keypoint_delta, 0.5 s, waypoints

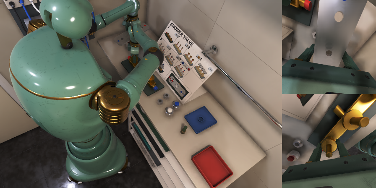R 9 888 856, 0 100 0, -5 0 -100, 46. L -14 853 1050, 0 100 0, -70 0 72, 84. Base. Camera 1762, 5 84 55, 100 -6 0

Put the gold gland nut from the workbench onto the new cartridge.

R499504501544499464457499536 L500499501507501492493501507
